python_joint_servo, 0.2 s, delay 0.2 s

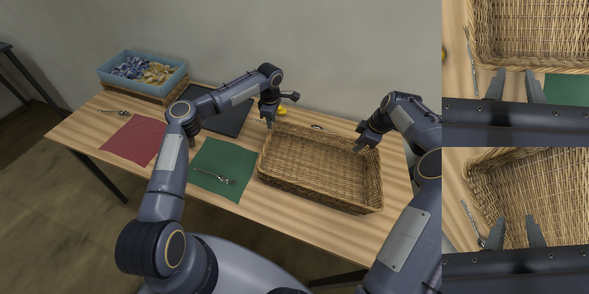R joints -3 56 -8 50 -15 65 102, 677 -241 133, 16 0 -99, -97 16 -16, 31. L joints 15 76 76 53 -81 87 -57, 655 86 134, 10 -21 -97, -99 2 -11, 30. Torso joints 569. Base. Head 25 52. Camera 42 31 715, 56 26 -79, 42 -91 0
right.servo_j([-0.051, 0.979, -0.138, 0.876, -0.257, 1.130, 1.777])
right.gripper.move(0.031)
left.servo_j([0.265, 1.335, 1.327, 0.928, -1.411, 1.519, -0.989])
left.gripper.move(0.030)
torso.move(0.569)
base.move(0.000, 0.000, 0.000)
head.move(0.436, 0.907)

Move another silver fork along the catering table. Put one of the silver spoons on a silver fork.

right.servo_j([-0.051, 0.981, -0.138, 0.873, -0.256, 1.132, 1.777])
left.servo_j([0.264, 1.337, 1.326, 0.924, -1.411, 1.519, -0.991])
base.move(0.063, 0.002, 0.072)
